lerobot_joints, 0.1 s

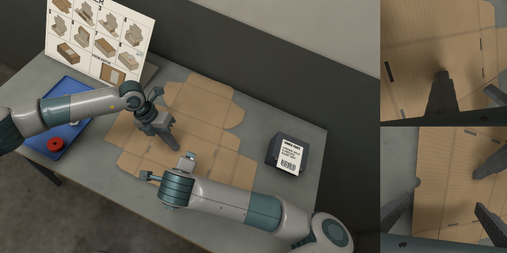R joints 69 43 -83 134 -131 99 6, 528 -187 44, 42 -7 -91, 90 -14 42, 128. L joints 67 11 -75 75 -90 66 -134, 637 -138 16, -9 -59 -81, -14 -79 59, 0. Torso joints 656. Camera 266 -156 806, 51 -2 -86, 20 -97 14
{"right_j1.pos": 69.3, "right_j2.pos": 42.6, "right_j3.pos": -83.0, "right_j4.pos": 134.2, "right_j5.pos": -130.9, "right_j6.pos": 98.7, "right_j7.pos": 5.6, "right_grip.pos": 100, "left_j1.pos": 67.2, "left_j2.pos": 11.1, "left_j3.pos": -74.6, "left_j4.pos": 75.3, "left_j5.pos": -90.4, "left_j6.pos": 66.2, "left_j7.pos": -133.8, "left_grip.pos": 0, "t1.pos": 656.1}

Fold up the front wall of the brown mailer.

{"right_j1.pos": 69.6, "right_j2.pos": 42.6, "right_j3.pos": -82.7, "right_j4.pos": 133.3, "right_j5.pos": -130.5, "right_j6.pos": 98.3, "right_j7.pos": 4.9, "right_grip.pos": 100, "left_j1.pos": 66.6, "left_j2.pos": 10.4, "left_j3.pos": -75.6, "left_j4.pos": 74.1, "left_j5.pos": -91.2, "left_j6.pos": 66.1, "left_j7.pos": -134.1, "left_grip.pos": 0, "t1.pos": 655.0}
